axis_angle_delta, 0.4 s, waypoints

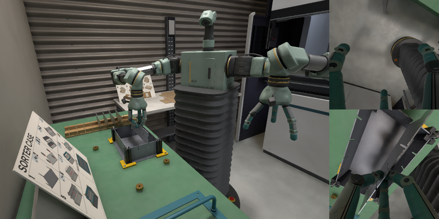R 464 -155 115, 2 0 -100, -92 40 -2, 0, tips 0 -9 146, 4 3 146, -6 3 146. L 350 401 201, 0 0 -100, 50 -86 0, 142, tips 0 82 147, 71 -41 147, -71 -41 147. Base. Camera 1041 464 472, -75 -58 -32, -61 79 -3

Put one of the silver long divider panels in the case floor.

right position: -0.1 -0.1 -2.8; rotation: -0.21 -0.61 0.76 0.1; gripper: 1.1; thumb: 0.0 1.6 -0.9; index: -2.0 -1.2 -1.5; middle: 1.9 -1.1 -1.4
left position: 0.0 0.0 0.0
base: 0.0 0.0 0.0
